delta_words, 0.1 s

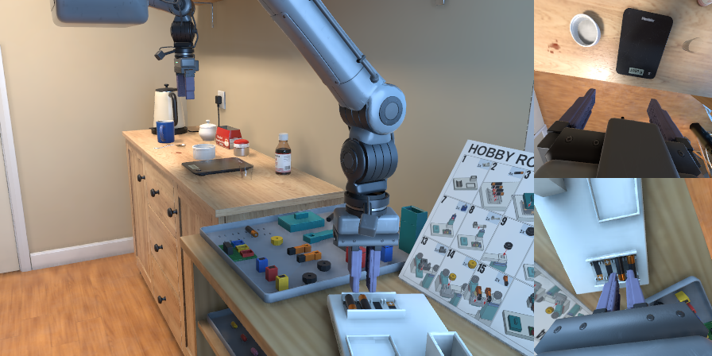R 156 373 726, 1 100 0, -100 1 -2, 16. L -279 158 1688, 0 100 0, 42 0 -91, 94. Base. Camera 441, 0 26 97, 100 0 0

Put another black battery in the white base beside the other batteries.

R left 18 up 7 away 35 ccw 2 open 12 L away 1 tipaway 0 B500500500
